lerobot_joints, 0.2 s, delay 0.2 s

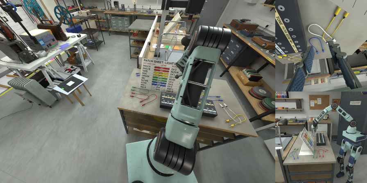R joints 32 45 2 92 -60 45 -68, 475 -447 1013, -9 -63 -78, 99 -13 -1, 40. Torso joints 454. Base. Camera -3 123 1586, 64 -10 -76, -16 -99 0
{"j1.pos": 31.7, "j2.pos": 44.7, "j3.pos": 2.3, "j4.pos": 91.9, "j5.pos": -60.0, "j6.pos": 44.5, "j7.pos": -68.1, "grip.pos": 29, "t1.pos": 453.9, "forward.pos": 0.0, "left.pos": 0.0, "turn_left.pos": 0.0}

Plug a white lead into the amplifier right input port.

{"j1.pos": 35.1, "j2.pos": 52.8, "j3.pos": -6.1, "j4.pos": 85.7, "j5.pos": -75.9, "j6.pos": 27.3, "j7.pos": -67.5, "grip.pos": 29, "t1.pos": 453.9, "forward.pos": -0.1, "left.pos": -0.1, "turn_left.pos": 0.0}
